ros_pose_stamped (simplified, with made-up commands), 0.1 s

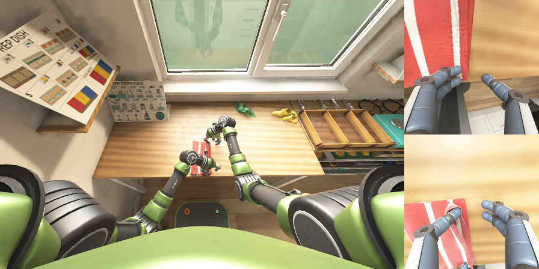R 553 -73 811, 0 -2 -100, 0 -100 2, 36, tips 0 -27 146, 12 26 147, -12 26 147. L 357 -59 812, 0 -26 -97, 0 -97 26, 36, tips 0 27 146, 12 -26 147, -12 -26 147. Base. Head 0 58. Camera 102 0 1640, 53 0 -85, 0 -100 0
right_pose: {position: {x: 0.5533, y: -0.0727, z: 0.8105}, orientation: {x: 1.000, y: -0.002, z: 0.000, w: 0.009}}
right_gripper: {position: 0.0360}
right_thumb: {thumb_x: 0.0000, thumb_y: -0.0272, thumb_z: 0.1455}
right_index: {index_x: 0.0115, index_y: 0.0260, index_z: 0.1466}
right_middle: {middle_x: -0.0115, middle_y: 0.0258, middle_z: 0.1467}
left_pose: {position: {x: 0.3566, y: -0.0594, z: 0.8120}, orientation: {x: 0.992, y: -0.003, z: -0.002, w: 0.130}}
left_gripper: {position: 0.0356}
left_thumb: {thumb_x: 0.0000, thumb_y: 0.0269, thumb_z: 0.1457}
left_index: {index_x: 0.0115, index_y: -0.0259, index_z: 0.1466}
left_middle: {middle_x: -0.0115, middle_y: -0.0258, middle_z: 0.1467}
base: {forward: 0.0000, left: 0.0000, turn_left: 0.000}
head: {pan: -0.001, tilt: 1.013}

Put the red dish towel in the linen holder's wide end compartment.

right_pose: {position: {x: 0.5512, y: -0.0708, z: 0.8198}, orientation: {x: 1.000, y: -0.002, z: 0.000, w: 0.008}}
right_gripper: {position: 0.0363}
right_thumb: {thumb_x: 0.0000, thumb_y: -0.0274, thumb_z: 0.1455}
right_index: {index_x: 0.0115, index_y: 0.0261, index_z: 0.1465}
right_middle: {middle_x: -0.0115, middle_y: 0.0256, middle_z: 0.1466}
left_pose: {position: {x: 0.3564, y: -0.0595, z: 0.8115}, orientation: {x: 0.992, y: -0.003, z: -0.002, w: 0.130}}
left_gripper: {position: 0.0358}
left_thumb: {thumb_x: 0.0000, thumb_y: 0.0270, thumb_z: 0.1456}
left_index: {index_x: 0.0115, index_y: -0.0264, index_z: 0.1468}
left_middle: {middle_x: -0.0115, middle_y: -0.0255, middle_z: 0.1468}
base: {forward: -0.0001, left: 0.0001, turn_left: 0.000}
